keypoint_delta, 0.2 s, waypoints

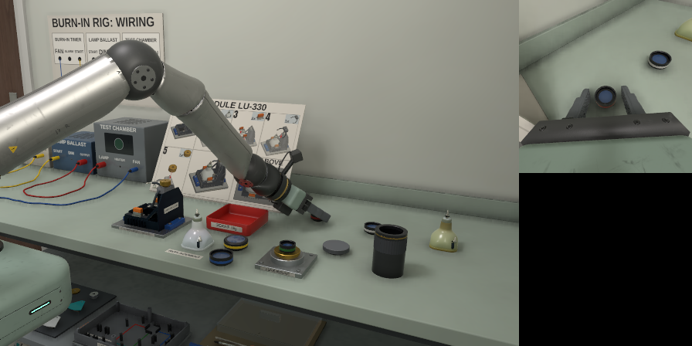R 151 385 1078, 76 56 33, 40 0 -92, 55. Base. Camera 405, 0 26 97, 100 -2 0

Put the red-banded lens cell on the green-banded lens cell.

R501500499510501474487501529 B500500500
